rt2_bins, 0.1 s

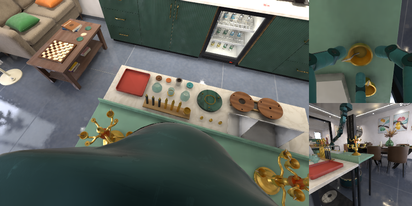R 120 -430 813, 0 0 -100, -80 60 0, 55, tips 0 -36 152, 31 18 153, -31 18 153. Base. Camera 91 18 1719, 44 13 -89, 28 -96 0

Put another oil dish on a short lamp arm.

0 128 128 124 128 128 128 161 128 128 128 128 128 128 128 128 128 128 128 128
